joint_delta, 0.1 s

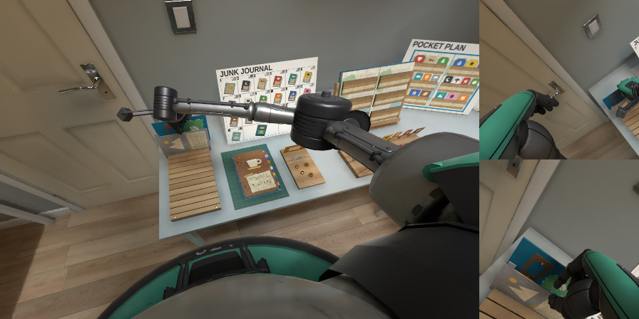R joints 68 8 -82 78 27 -76 74, 549 80 138, 7 0 -100, 100 0 7, 2, tips 15 34 124, 16 60 126, 6 43 74, -10 40 66, -21 39 59. L joints 104 70 -57 115 86 -102 43, 407 274 507, 0 0 -100, -100 0 0, 96, tips 15 12 123, 21 -106 124, 4 -106 125, -13 -107 122, -28 -104 102. Torso joints 357. Base. Head -14 54. Camera 83 -18 577, 54 -14 -83, -25 -97 1

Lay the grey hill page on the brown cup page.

R497497493489497511504499t500500500i500500500m500500500r500500499l500500500 B500500500
